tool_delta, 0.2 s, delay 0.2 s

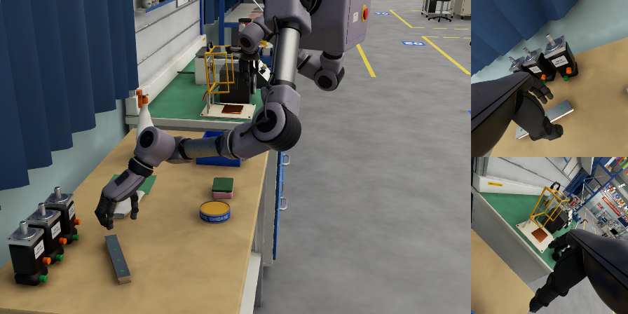R 45 503 2009, 5 100 7, -8 -7 99, 96, tips 15 -12 123, 26 105 124, 5 106 125, -16 106 122, -40 102 103. L -292 668 1188, 1 100 1, 89 -2 45, 54, tips 15 -12 125, 24 -82 126, 5 -81 126, -14 -82 122, -35 -82 109. Base. Camera 750, 1 38 92, 100 -1 0

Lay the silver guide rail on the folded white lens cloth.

R500500500500500500500t500500500i500500500m500500500r500500500 L441472521502500509501t500500499i500500500m500500500r500500500l500500500 B500500500
